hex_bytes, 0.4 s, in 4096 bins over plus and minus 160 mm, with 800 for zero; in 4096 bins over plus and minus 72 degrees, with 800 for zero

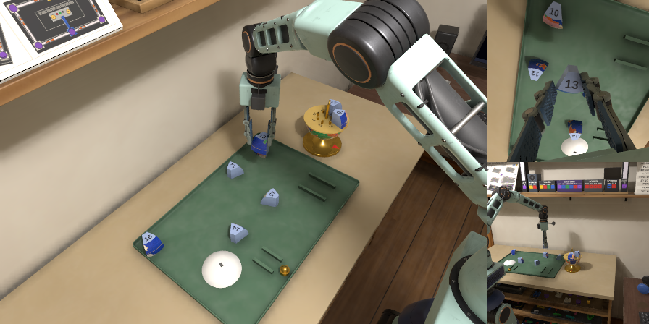R 26 619 699, 0 100 0, 99 0 -14, 40. Base. Camera 791, -2 72 70, 100 3 0

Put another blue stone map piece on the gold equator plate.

C83B218027F77FCC8FC77800800800
